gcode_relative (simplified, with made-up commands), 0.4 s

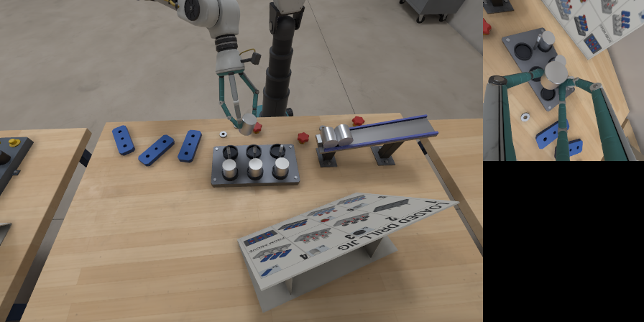R 565 -374 184, 60 -3 -80, 27 -93 24, 27, tips 0 -53 199, 3 -1 200, -4 -1 200. Base. Camera 1007 -473 679, -53 12 -84, 26 96 -3

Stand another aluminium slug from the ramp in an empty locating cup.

G91 G1 X-10.3 Y-36.5 Z-61.5 A7.8 B1.5 C-11.6 S59.0
